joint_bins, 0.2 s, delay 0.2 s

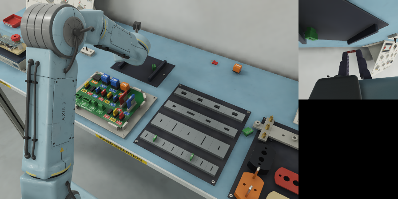R joints -23 32 -17 107 90 32 56, 649 173 66, 58 45 -68, -64 77 -4, 18. Torso joints 425. Camera 12 -327 703, 55 39 -74, 53 -84 -5

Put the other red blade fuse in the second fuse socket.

92 129 94 126 70 135 172 0 130
